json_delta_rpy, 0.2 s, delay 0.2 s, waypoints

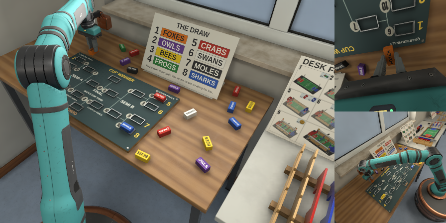R 613 656 875, 1 0 -100, -24 97 0, 23. Camera 108 -400 1556, 49 51 -71, 72 -69 0

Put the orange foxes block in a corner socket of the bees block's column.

{"arm": {"position": {"x": -32.0, "y": 18.9, "z": 3.7}, "rotation": {"roll": 0.3, "pitch": 0.3, "yaw": 40.7}, "grip": 0.00}}
